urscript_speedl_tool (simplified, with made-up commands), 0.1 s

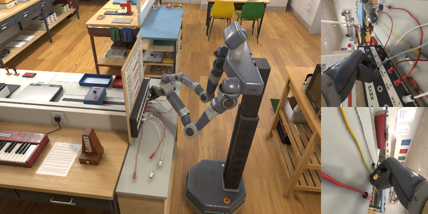R 32 1209 1952, -1 70 72, -99 -13 11, 1, tips 12 36 124, 16 58 125, 6 45 63, -10 43 56, -22 41 51. L -81 1048 1466, -69 72 9, -14 0 -99, 0, tips 17 -35 124, 16 -56 126, 6 -44 66, -9 -41 58, -21 -40 53. Base. Camera 1222, 0 61 79, 100 1 0

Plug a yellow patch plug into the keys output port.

right: speedl(in_tool([0.000, 0.000, 0.000, 0.00, 0.00, 0.00]), a=5)
right: rq_move(255)
right: set_thumb([0.000, 0.000, 0.000])
right: set_index([0.000, 0.000, 0.000])
right: set_middle([0.000, 0.000, 0.000])
right: set_ring([0.000, 0.000, 0.000])
right: set_little([0.000, 0.000, 0.000])
left: speedl(in_tool([-0.018, 0.005, 0.020, -0.01, -0.06, 0.00]), a=5)
left: rq_move(255)
left: set_thumb([0.000, 0.000, 0.000])
left: set_index([0.000, 0.000, 0.000])
left: set_middle([0.000, 0.000, 0.000])
left: set_ring([-0.009, -0.007, -0.004])
left: set_little([0.000, 0.000, 0.000])
set_base([0.000, 0.000, 0.00])
